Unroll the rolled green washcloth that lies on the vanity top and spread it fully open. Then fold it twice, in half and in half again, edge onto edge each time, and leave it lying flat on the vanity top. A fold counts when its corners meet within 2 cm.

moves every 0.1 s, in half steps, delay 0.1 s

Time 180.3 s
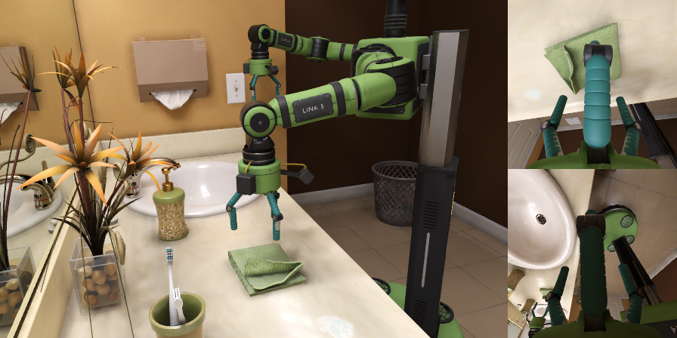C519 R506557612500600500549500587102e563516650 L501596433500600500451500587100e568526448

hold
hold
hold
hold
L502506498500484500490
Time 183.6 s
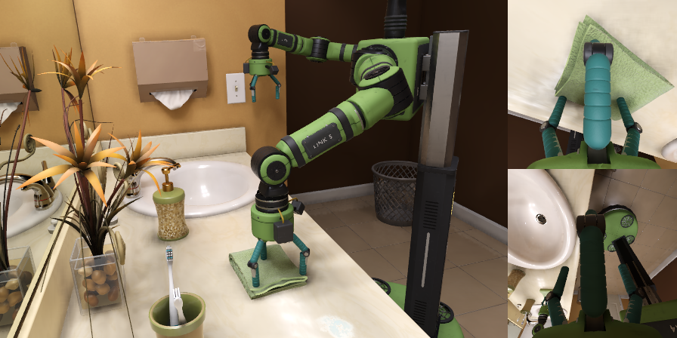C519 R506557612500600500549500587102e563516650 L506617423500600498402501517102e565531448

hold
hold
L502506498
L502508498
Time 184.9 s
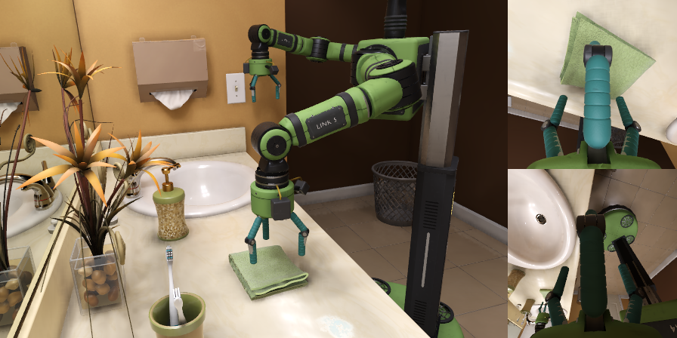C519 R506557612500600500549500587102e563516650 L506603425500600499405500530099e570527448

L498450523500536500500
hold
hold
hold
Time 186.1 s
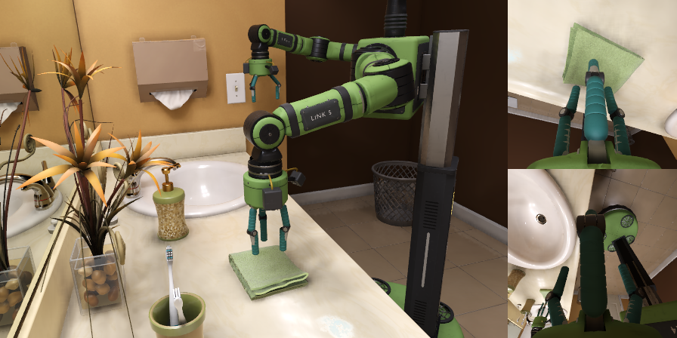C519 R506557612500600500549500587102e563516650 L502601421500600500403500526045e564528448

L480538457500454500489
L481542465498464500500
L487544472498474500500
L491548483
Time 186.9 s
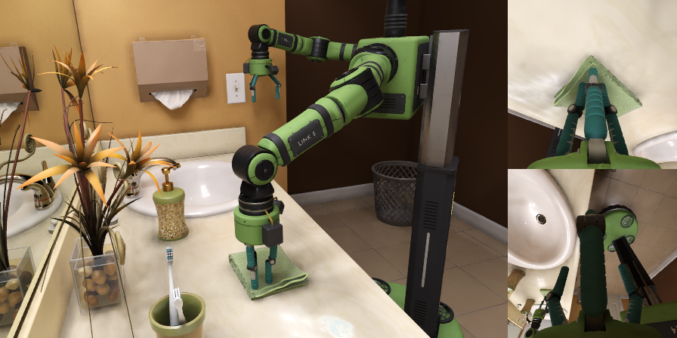C519 R506557612500600500549500587102e563516650 L499614413500600500400500498020e551532452

L500506498500496500494
L500508498500496500500
L500506500500496500495
L500506500500496500500
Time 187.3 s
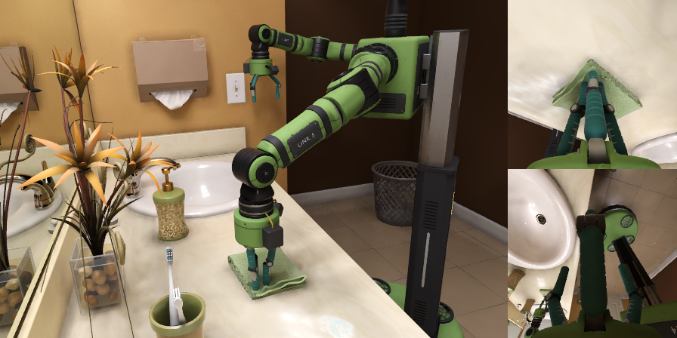C519 R506557613500600500549500587102e563516650 L498614413500600500400500496012e550532453

L502506500500496500497
L502506500500496500500
L502506500500496500500
L502506500500494500500
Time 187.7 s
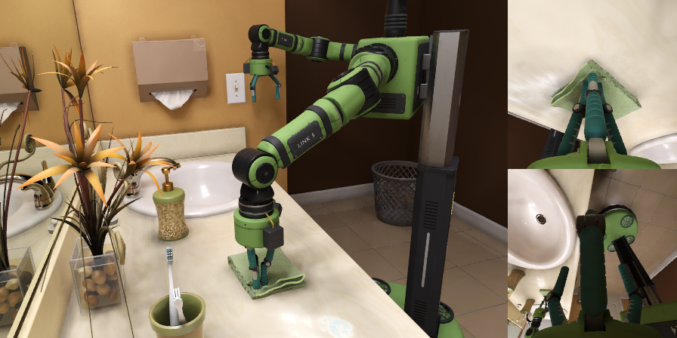C519 R506557613500600500549500587102e563516650 L498614413500600500400500494007e551532452

L502508498
L502508498500494498500
hold
hold
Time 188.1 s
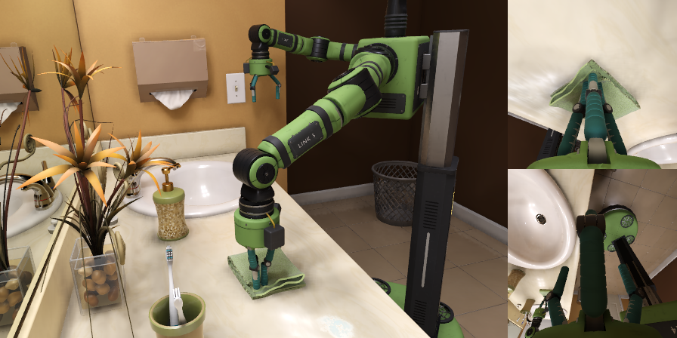C519 R506557613500600500549500587102e563516650 L498614413499600500400499491007e550532453

hold
hold
L503494495500508500500
L504482491500516500500
L505480483500518500500
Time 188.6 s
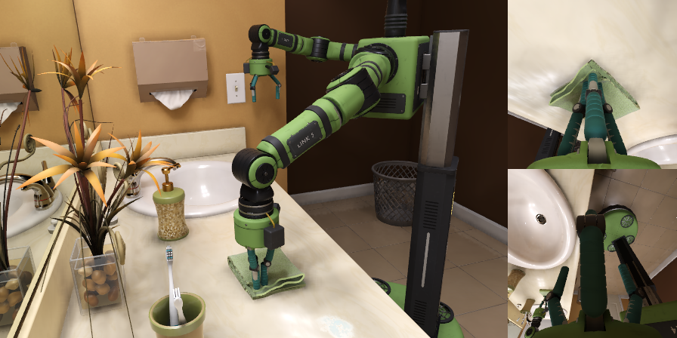C519 R506557613500600500549500587102e563516650 L498614413500600500400500492007e551532452

L506484479
L505490483
hold
hold
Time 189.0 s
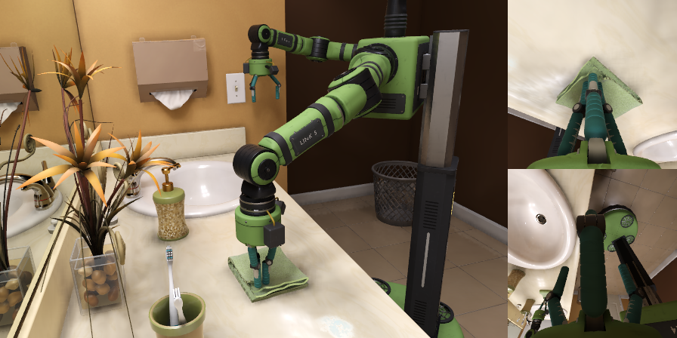C519 R506557612500600500549500587102e563516650 L499611410500600500400500498007e551531452

L500500498
hold
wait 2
L500510500
L500516500500500500510
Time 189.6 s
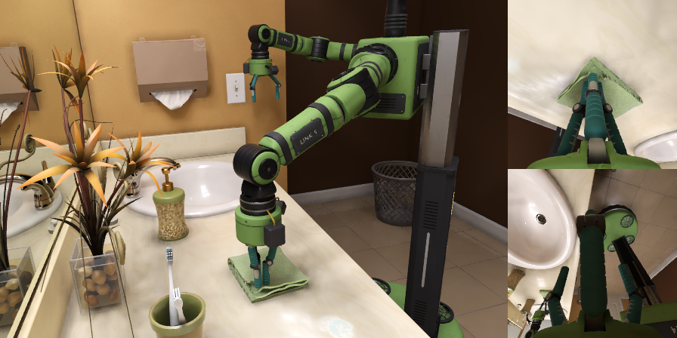C519 R506557612500600500549500587102e563516650 L499611410500600500400500499007e550531453

L500516500
L500508500500500500527
L500502500
L500494500500500500517
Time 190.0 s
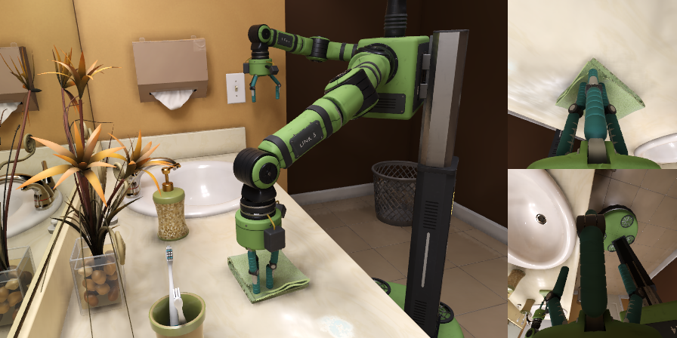C519 R506557612500600500549500587102e563516650 L499613410500600500400500498033e549532453

L502470502500504500500
L503444506502510500513
L511424518502520500500
L522416531500528500514
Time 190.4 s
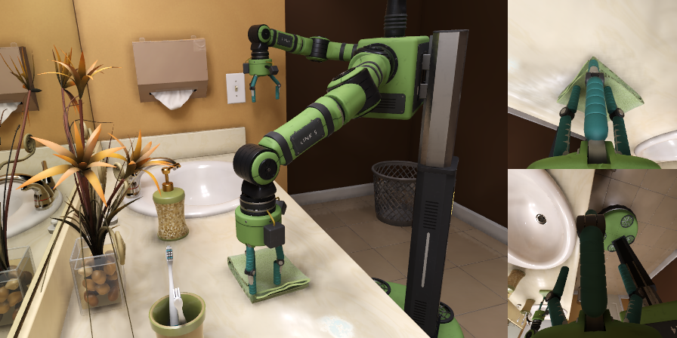C519 R506557612500600500549500587102e563516650 L499608410500600500400500501056e553530451

L531416547500536500500e593474475
L537418556498542500514e598478478
L542420564498544500500
L545422569500546500513
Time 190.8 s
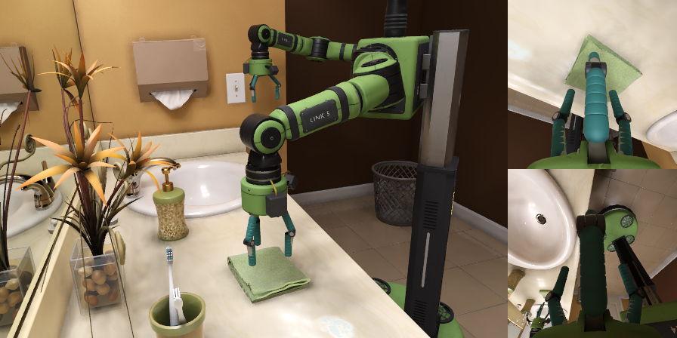C519 R506557612500600500549500587102e563516650 L504596417500600500402500520079e567526448

L545422571500546500500
L543426569502544500500
L534446551502532498500
L520470531
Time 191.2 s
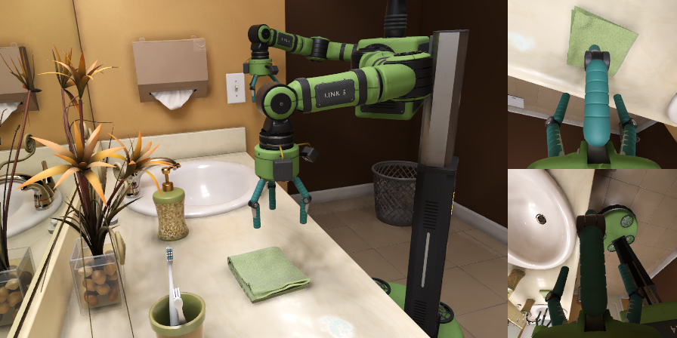C519 R506557612500600500549500587102e563516650 L510585427499600499408500540090e577523447

L508490513502508498500
hold
hold
hold
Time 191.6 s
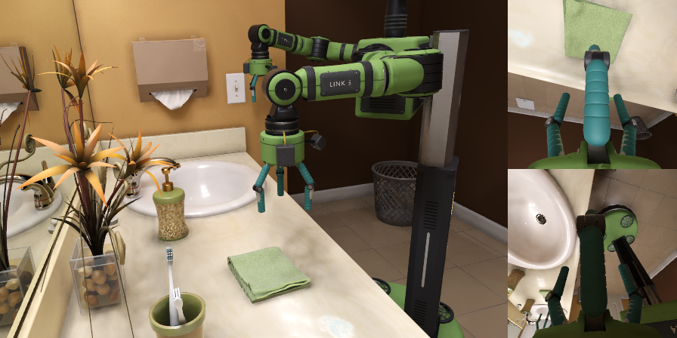C519 R506557612500600500549500587102e563516650 L512582430500600500412500547090e580522447

hold
hold
hold
hold
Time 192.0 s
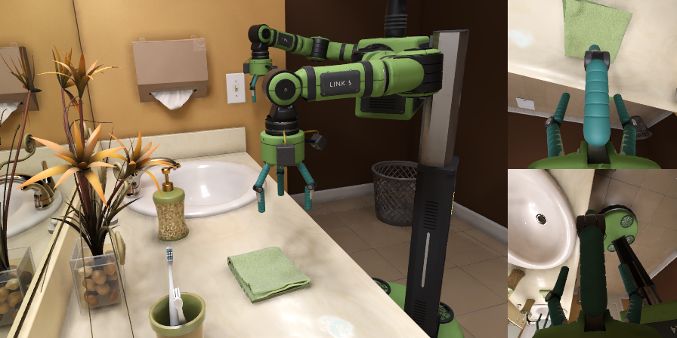C519 R506557612500600500549500587102e563516650 L512581430500600500412500547090e580522447

hold
hold
hold
hold
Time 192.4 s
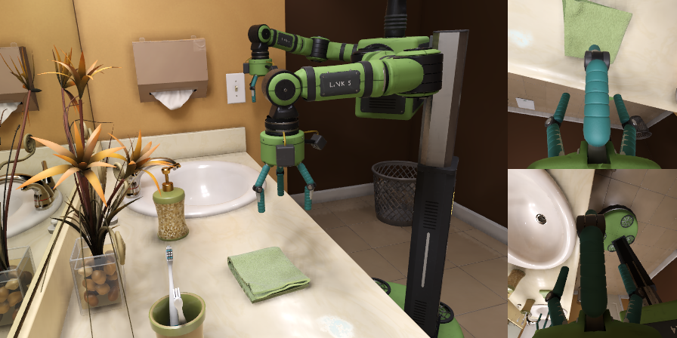C519 R506557612500600500549500587102e563516650 L512582430500600500412500547090e580522447

hold
hold
hold
hold
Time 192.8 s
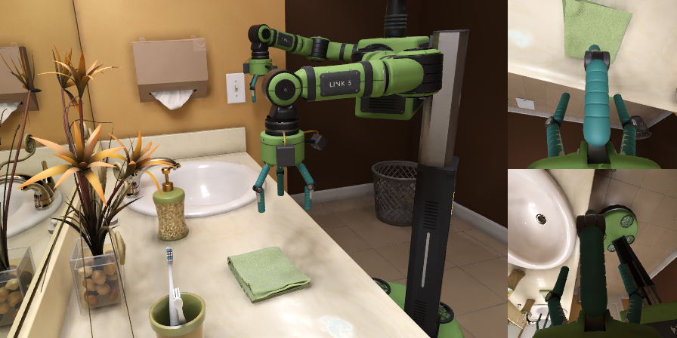C519 R506557612500600500549500587102e563516650 L512582430500600500412500547090e580522447

done
